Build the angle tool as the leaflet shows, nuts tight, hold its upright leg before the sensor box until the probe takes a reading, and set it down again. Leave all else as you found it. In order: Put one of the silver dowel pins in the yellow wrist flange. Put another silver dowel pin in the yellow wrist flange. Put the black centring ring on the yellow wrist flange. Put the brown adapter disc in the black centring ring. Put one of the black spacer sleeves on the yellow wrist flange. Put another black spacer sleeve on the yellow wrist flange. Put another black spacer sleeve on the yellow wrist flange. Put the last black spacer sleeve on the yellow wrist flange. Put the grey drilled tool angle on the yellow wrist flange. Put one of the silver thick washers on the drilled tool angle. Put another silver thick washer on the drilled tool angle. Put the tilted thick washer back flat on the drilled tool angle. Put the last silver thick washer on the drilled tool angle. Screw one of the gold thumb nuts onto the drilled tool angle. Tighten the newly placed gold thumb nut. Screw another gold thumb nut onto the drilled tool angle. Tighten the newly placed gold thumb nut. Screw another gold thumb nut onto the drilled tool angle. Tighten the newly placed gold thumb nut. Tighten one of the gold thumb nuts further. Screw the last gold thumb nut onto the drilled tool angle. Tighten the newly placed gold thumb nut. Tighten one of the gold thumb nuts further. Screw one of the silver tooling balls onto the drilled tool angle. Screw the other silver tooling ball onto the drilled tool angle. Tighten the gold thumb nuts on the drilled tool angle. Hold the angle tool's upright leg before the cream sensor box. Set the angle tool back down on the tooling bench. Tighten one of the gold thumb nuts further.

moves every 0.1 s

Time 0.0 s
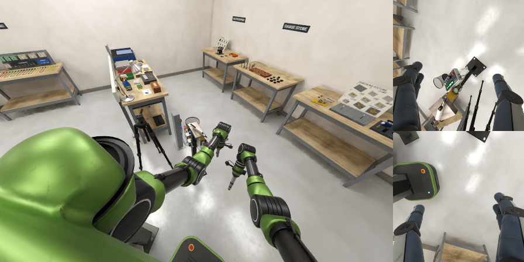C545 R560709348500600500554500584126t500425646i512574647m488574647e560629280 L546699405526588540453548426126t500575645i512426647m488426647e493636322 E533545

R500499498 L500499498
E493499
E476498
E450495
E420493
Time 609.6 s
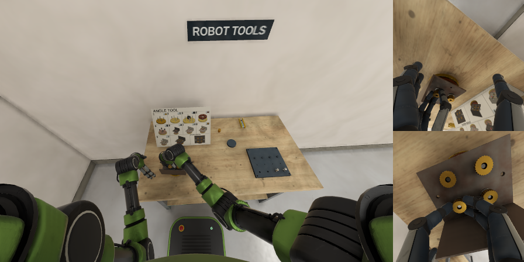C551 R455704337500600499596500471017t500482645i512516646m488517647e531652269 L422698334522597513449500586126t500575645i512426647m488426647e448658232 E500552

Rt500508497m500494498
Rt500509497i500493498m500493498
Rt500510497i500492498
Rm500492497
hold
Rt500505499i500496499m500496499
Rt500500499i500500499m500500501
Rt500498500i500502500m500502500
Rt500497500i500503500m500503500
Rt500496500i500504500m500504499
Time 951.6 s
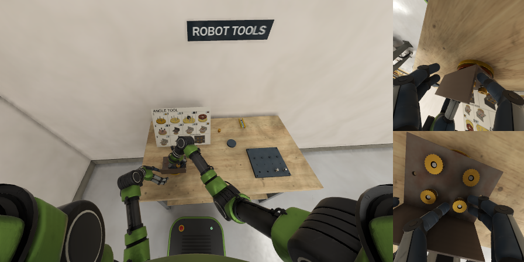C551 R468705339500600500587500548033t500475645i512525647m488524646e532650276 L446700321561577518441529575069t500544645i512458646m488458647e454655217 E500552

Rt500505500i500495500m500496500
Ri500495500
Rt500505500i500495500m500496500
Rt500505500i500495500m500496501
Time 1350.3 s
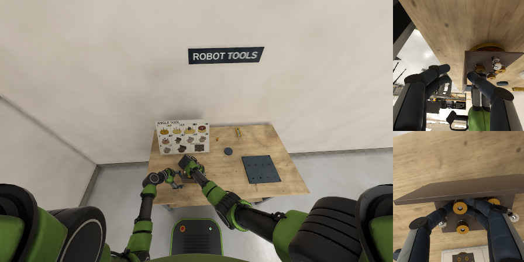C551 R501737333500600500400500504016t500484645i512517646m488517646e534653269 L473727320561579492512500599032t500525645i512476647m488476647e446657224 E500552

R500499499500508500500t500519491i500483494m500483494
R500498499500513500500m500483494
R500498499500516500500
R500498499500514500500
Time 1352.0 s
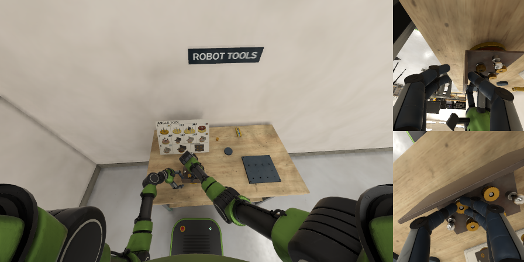C551 R501736333500600500408500539006t500490641i512511645m488516646e532651274 L473727320561579493512500599033t500526645i512476647m488476647e446657225 E500552

R500502500
Rt500516493m500478491
hold
hold
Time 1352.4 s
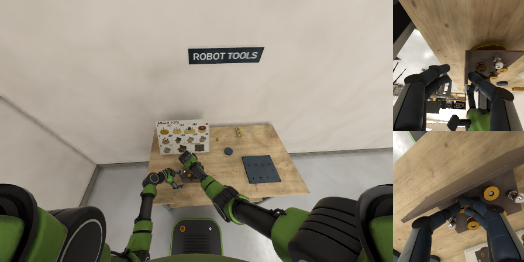C551 R501735333502600500408502539001t500496638i512511645m488517647e531650275 L473727320561579493512500599033t500526645i512476647m488476647e446657225 E500552

Rm500477490
Rt500509498
Rt500503501i500497499
Rt500498504i500501502m500481493
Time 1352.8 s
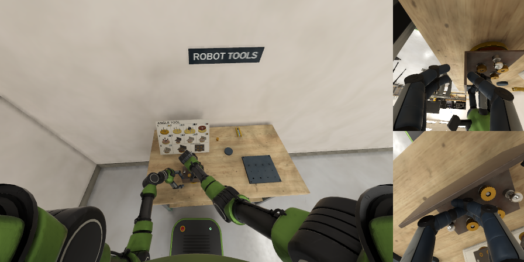C551 R500736334500600500408500539000t500507633i512496638m488515646e532650275 L473727320561579492512500599032t500525645i512476647m488476647e446657225 E500552

R505502497t500494506i500505504m500484495
R505499497t500490508i500508505m500488497
R505496497t500489508i500509505m500489497
R505492497t500487508i500510505m500491498
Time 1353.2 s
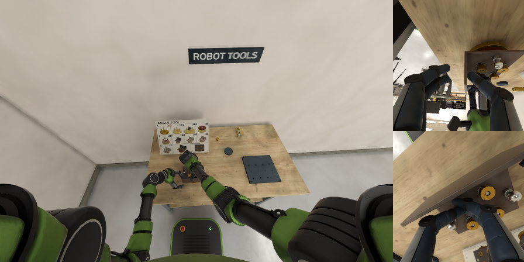C551 R500735334499600501408499539000t500506635i512497640m488516647e532651274 L473727320561579492512500599032t500525645i512476647m488476647e446657225 E500552

R504489497500499500500t500486508i500511504m500491497
R503486497500497500500t500486507i500511504m500491497
R502489496t500486506i500513505m500495499
R502492496m500494498
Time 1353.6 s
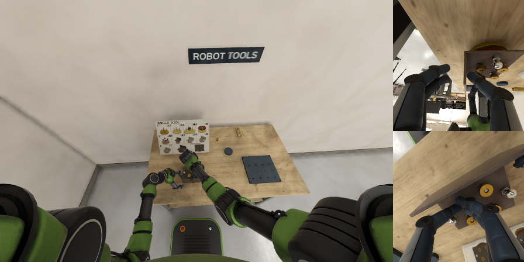C551 R501731333499600500407499537000t500494643i512505644m488514647e533652272 L473727319561579492512500599032t500525645i512476647m488476647e446657224 E500552

Rt500492503m500498499
hold
Ri500501500m500501500
hold
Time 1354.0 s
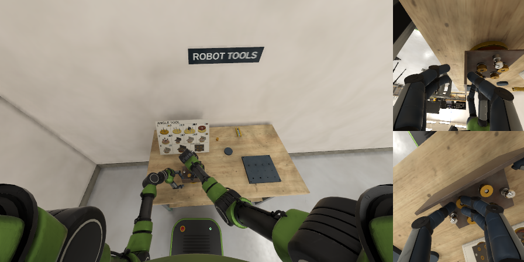C551 R501731333500600500407499537008t500486646i512512647m488512646e533652272 L473727320561579492512500599032t500525645i512476647m488476647e446657225 E500552

R500499499500498500500t500495500i500505500m500505500
R499495500500493500500t500487500i500513500m500513500
R498492501500487500500t500481500i500520500m500520500
R497490502500482500500i500516500
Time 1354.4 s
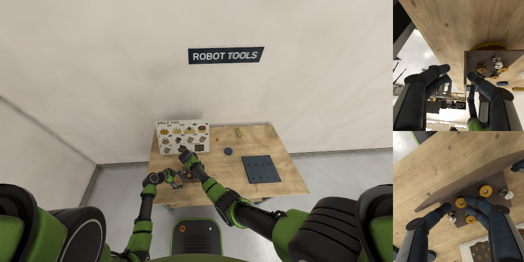C551 R500730333500600500405500531031t500475646i512523647m488523647e533652272 L473727320561579492512500599032t500525645i512476647m488476647e446657224 E500552

R497491503500480500500t500491500
R496494503500479500500
R497496503500481500500
R498498502500485500500
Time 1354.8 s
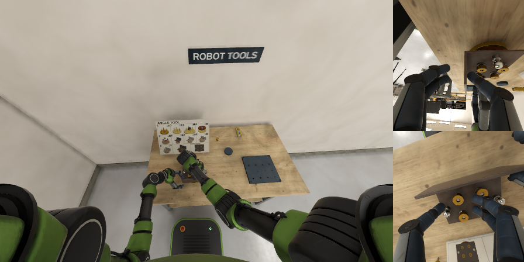C551 R499727335500600499400500510049t500466646i512533647m488533647e534652270 L473727320561579492512500599032t500525645i512476647m488476647e446657225 E500552

R499499500501489500500
hold
hold
R501499499
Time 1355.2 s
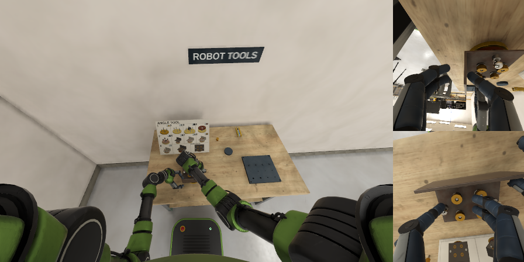C551 R499727335500600500400500500050t500466646i512533647m488533647e534653269 L473727320561579492512500599032t500525645i512476647m488476647e446657225 E500552

R501499499500500500500
hold
hold
R502500499500497500500t500505500i500495500m500495500
R503501499500495500500m500490500
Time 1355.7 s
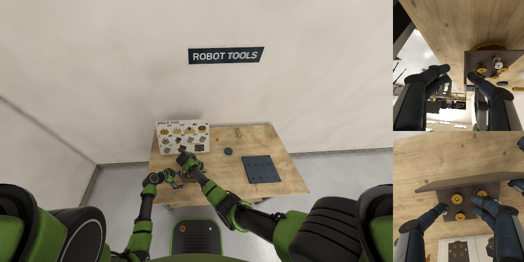C551 R499727335500600500400500499045t500468646i512531647m488531647e534653269 L473727320561579492512500599032t500525645i512476647m488476647e446657225 E500552

R504502499500495500500t500505500i500495500m500495500
R505503500t500506500i500495500m500495500
R505505500t500505500i500495500m500497500
R504507500t500505498i500496499m500495499
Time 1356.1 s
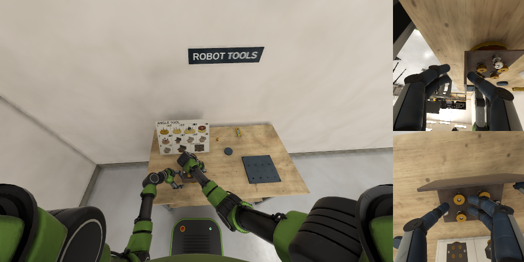C551 R500728335500600500400500495033t500475646i512525647m488524647e535653268 L473727320561579492512500599032t500525645i512476647m488476647e446657225 E500552

R502511499t500502500i500497500m500498500
R501513499t500506498i500496499m500496499
R500515500t500499500i500500501m500501500
R500516500i500500501
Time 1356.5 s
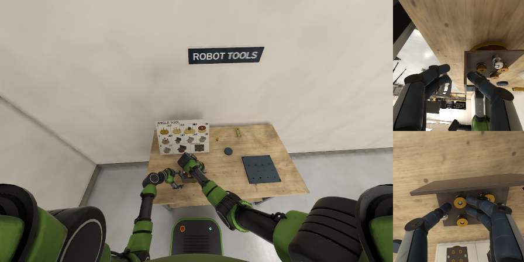C551 R500733335500600500400500495027t500478644i512523647m488522646e534653269 L473727320561579492512500599032t500525645i512476647m488476647e446657225 E500552

R500514500t500497501i500501500
R500511500
R500506500
R500503500
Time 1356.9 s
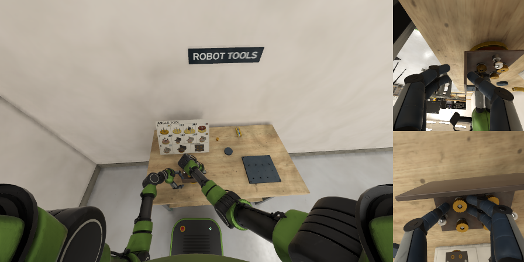C551 R500736335500600500400500495030t500476645i512523646m488523646e533652270 L473727320561579492512500599032t500525645i512476647m488476647e446657224 E500552

R500501499
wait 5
R501500498
hold
hold
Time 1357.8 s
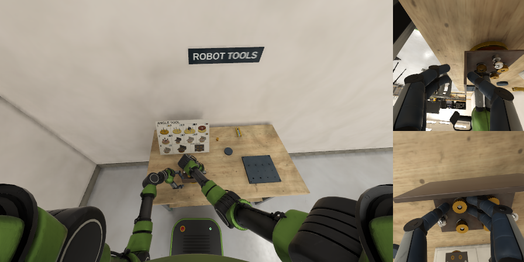C551 R500737335500600500400500495030t500476645i512523646m488523646e533652270 L473727320561579492512500599032t500525645i512476647m488476647e446657224 E500552

hold
hold
Rt500508500i500492500m500493500
Rt500502500i500498500m500499500
Rt500509497i500493498m500493498
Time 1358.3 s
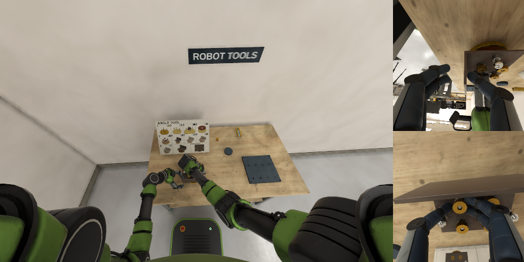C551 R500737335500600500400500495023t500480645i512520646m488520646e533652270 L473727320561579492512500599032t500525645i512476647m488476647e446657225 E500552

Rt500505500i500495500m500496500
Rt500503501i500501501m500497501
Rt500501500i500498500m500500501
Rt500510495i500491496m500494497
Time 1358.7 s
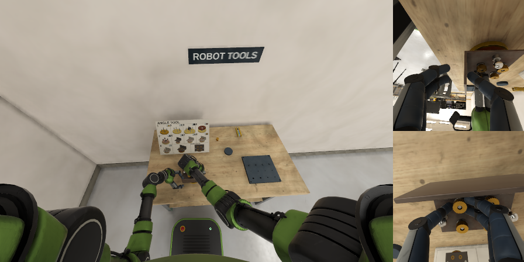C551 R500737335500600500400500495019t500482646i512519647m488518647e533652270 L473727320561579492512500599032t500525645i512476647m488476647e446657225 E500552

Rt500518491i500485493m500487494
Rt500519491i500484494m500486494
Ri500484494m500485495
Rt500518492
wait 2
R500498499500504500500
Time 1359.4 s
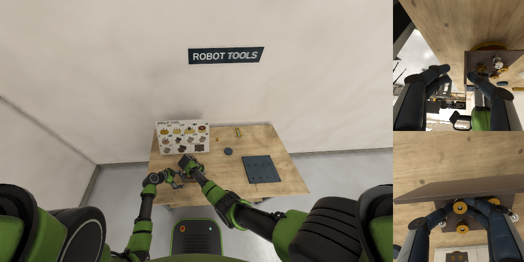C551 R500737335500600500400500495015t500484644i512517646m488516646e533652270 L473727320561579492512500599032t500525645i512476647m488476647e446657225 E500552

R500498499500509500500t500513495i500488496m500490496
R501498498500513500500t500512496i500489497m500491497
R501498498500515500500
Rt500515494i500488496m500489496
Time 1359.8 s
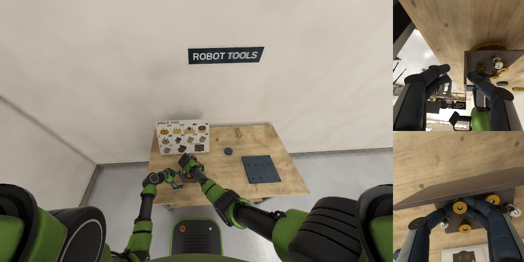C551 R500737335499600500400499506016t500484644i512517646m488517646e532652272 L473727320561579492512500599032t500525645i512476647m488476647e446657224 E500552

Rt500517493i500486495m500487495
R501499499500503500500t500519491i500485494m500485494
hold
hold
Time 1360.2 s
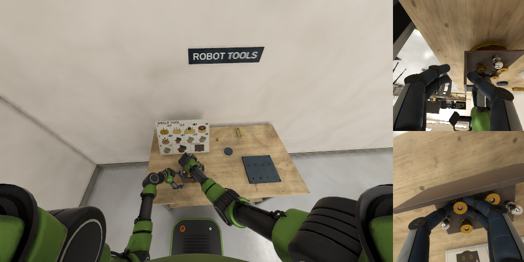C551 R500737335499600500401500512015t500484644i512516646m488517646e532651272 L473727320561579492512500599032t500525645i512476647m488476647e446657224 E500552

Rt500518492
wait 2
R501498499500504500500
R501498499500507500500
R501498499500510500500
R501498499500511499500
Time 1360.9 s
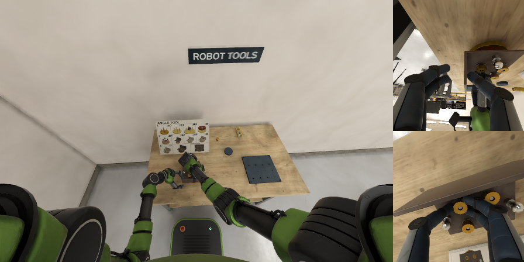C551 R500737335499600500402500518015t500485644i512516646m488517646e532651273 L473727320561579492512500599032t500525645i512476647m488476647e446657224 E500552

hold
hold
hold
hold
Rm500483493
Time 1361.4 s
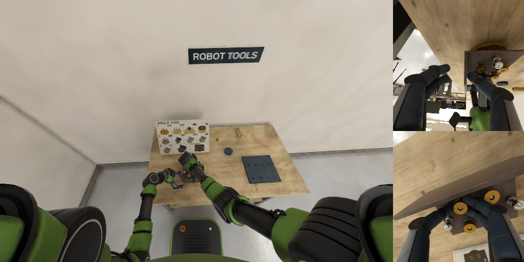C551 R500737335500600499403500523015t500485644i512516646m488518646e532651274 L473727320561579492512500599032t500525645i512476647m488476647e446657225 E500552

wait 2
R501498500t500509496i500492497m500491497 L498496499
Rt500501500i500499500m500499500 L495491500
Rt500499500i500501500m500501500 L490485502
R501497500t500498500i500503500m500502500 L484480504
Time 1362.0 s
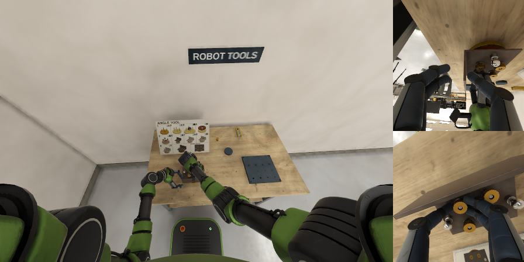C551 R500736335500600500403500524019t500482645i512518647m488520646e531651274 L471724320561579493512500599032t500525645i512476647m488476647e446657224 E500552

R501496500t500497500i500503500m500503500 L477474506501500501500
R501493499 L471470506501501503500
R500490499m500501500 L467467505502503509500
R500487498 L465467503503505514500
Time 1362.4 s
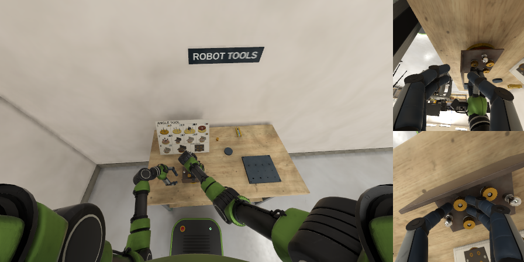C551 R500734335500600500403500524024t500480645i512521647m488522646e532651273 L462715322557582493513499599032t500525645i512476647m488476647e448657225 E500552

R500485499500499501500 L464471503504506519500
R500485499500496500500t500498500i500502500 L461477502505507520500
R499486501500491500500t500497501m500501500 L459484501505507521500
R499488502500486500500t500497501 L459490499505507520500
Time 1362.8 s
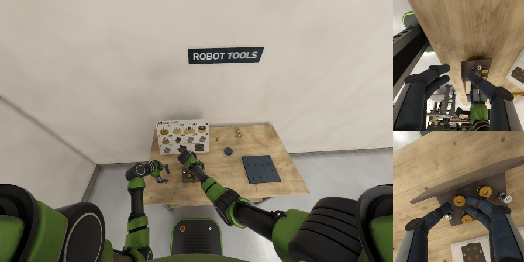C551 R500730335500600500402500519027t500478645i512522647m488522646e533652272 L449708323538592494521498598032t500525645i512476647m488476647e449657226 E500552

R499492501500488500500 L470494498503505515500
L483497497
Rt500499500
hold
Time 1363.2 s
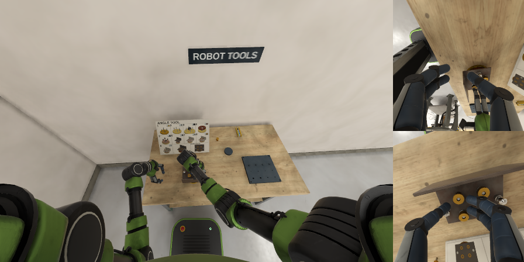C551 R500728335500600500401500510029t500476645i512522647m488523646e533652271 L443708323529596495524498597032t500525645i512476647m488476647e449657226 E500552

hold
hold
R500498502500494500500t500492500i500508500m500508500 L488499499502503507500
R498498504500488500500t500483500i500517500m500517500 L475497499504505513500
R497497506500482500500t500477500i500524500m500524500 L465496499504506517500
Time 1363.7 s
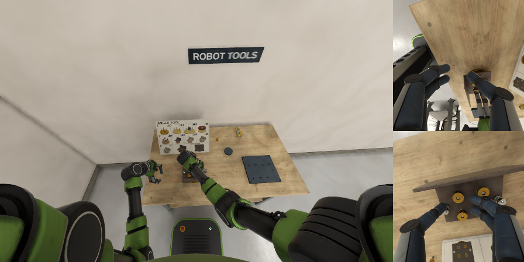C551 R499728336500600499400500503051t500465646i512533647m488533647e533652271 L438707323521598496527498596032t500525645i512476647m488476647e450657226 E500552

R496498505500480500500t500474500i500527500m500527500 L463495499504506518500
R496498505501480500500t500475500i500525500m500525500 L467495499504505516500
R497498505501480500500i500517499 L472496499503504513500
R497498505501480501500 L480497499502503509500
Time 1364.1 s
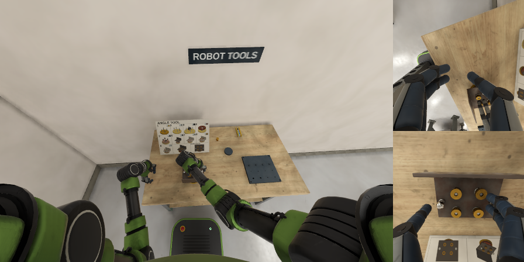C551 R498728338500600500402500481106t500438646i512561647m488561647e533652270 L427706323505600499533499595032t500525645i512476647m488476647e450657226 E500552

R498498505500480500500 L486497499501502506500
R497498505500480500500 L492498499501501504500
R497498505500480500500 L497498499
R497498505500480500500
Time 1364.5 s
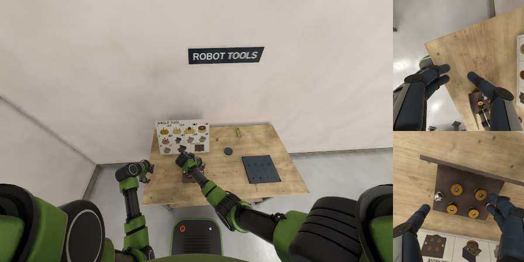C551 R497727340500600499408500460109t500436646i512562646m488562647e534653268 L424706323500600500534500594032t500525645i512476647m488476647e451657226 E500552

R497498505500480500500 L501499499
R497498505501480500500
R496499504501480501500
R495500502501480501500
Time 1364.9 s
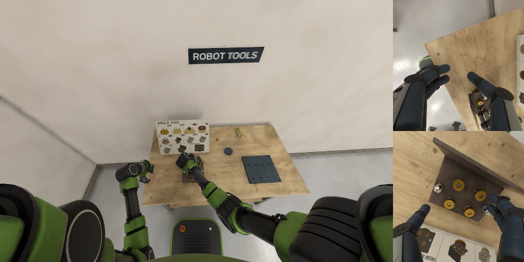C551 R496727342500600500419500441109t500436646i512562646m488562647e535654267 L424706323500600500534500594032t500525645i512476647m488476647e451657226 E500552

R494501500500481500500
R494501498500484500500
R495501497500488500500
hold
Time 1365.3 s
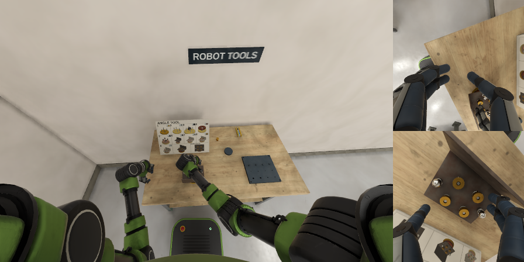C551 R494727342500600499431500428109t500436646i512562646m488562647e536654265 L424706323500600500534500594032t500525645i512476647m488476647e451657226 E500552

hold
R500500499
R501500499500499500500
hold
hold
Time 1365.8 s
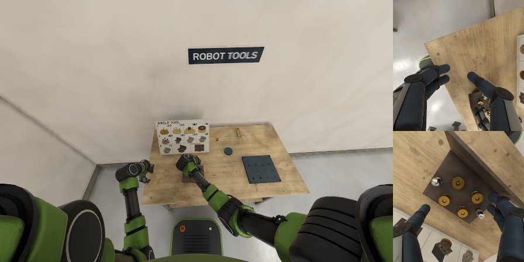C551 R493728342500600499432500426109t500436646i512562646m488562647e536654265 L424706323500600500534500594032t500525645i512476647m488476647e451657226 E500552

hold
R498499501501494500500t500503500i500495500m500497500 L505502498500499498500
R495499502500487500500t500511500i500488500m500489500 L510504498499497495500
R494498503500481500500i500488500m500489500 L518508498498495490500
